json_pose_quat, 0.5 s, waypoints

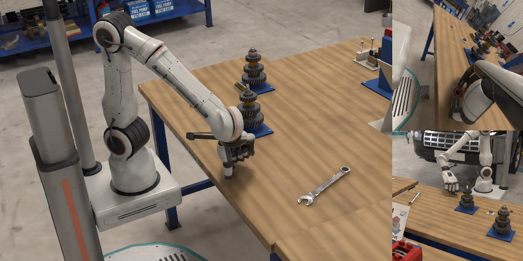R 342 -166 4, 0 0 -100, 57 82 0, 18, tips 24 37 154, 24 92 156, 9 62 101, -14 57 90, -30 56 80. Base. Camera -258 -1470 998, 31 81 -50, 91 -40 -10
{"arm": {"position": [0.342, -0.166, 0.004], "rotation": [0.001, 0.299, 0.954, -0.001], "gripper": 0.018, "thumb": [0.024, 0.037, 0.154], "index": [0.024, 0.092, 0.156], "middle": [0.009, 0.062, 0.101], "ring": [-0.014, 0.057, 0.090], "little": [-0.030, 0.056, 0.080]}, "base": [0.000, 0.000, 0.000]}

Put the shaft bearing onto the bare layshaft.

{"arm": {"position": [0.342, -0.166, 0.024], "rotation": [0.000, 0.299, 0.954, -0.001], "gripper": 0.004, "thumb": [0.025, 0.044, 0.153], "index": [0.025, 0.086, 0.154], "middle": [0.009, 0.062, 0.092], "ring": [-0.014, 0.058, 0.082], "little": [-0.030, 0.058, 0.074]}}
